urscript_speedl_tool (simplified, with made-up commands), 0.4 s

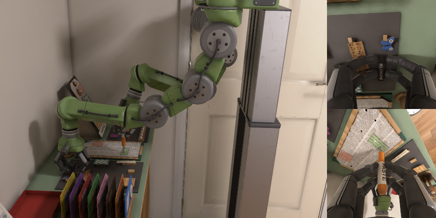R -158 623 1312, -31 91 -28, 68 0 -73, 10, tips 19 -13 146, 18 14 147, -18 7 144, -18 -7 144. L -323 716 1165, 0 100 0, -99 0 11, 16, tips 18 16 130, 18 -16 130, -18 -16 131, -18 16 131. Base. Camera 727, 1 37 93, 100 -2 0

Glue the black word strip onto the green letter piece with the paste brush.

right: speedl(in_tool([0.001, -0.001, -0.001, 0.00, 0.00, 0.00]), a=5)
right: rq_move(255)
right: set_thumb([0.000, 0.005, -0.002])
right: set_index([0.003, -0.008, -0.003])
right: set_middle([0.000, -0.008, -0.005])
right: set_ring([0.000, 0.008, -0.004])
left: speedl(in_tool([-0.002, 0.000, 0.016, 0.00, 0.00, 0.00]), a=5)
left: rq_move(243)
left: set_thumb([0.000, -0.014, 0.000])
left: set_index([0.000, 0.011, -0.001])
left: set_middle([0.000, 0.012, 0.000])
left: set_ring([0.000, -0.012, 0.000])
set_base([0.000, 0.000, 0.000])
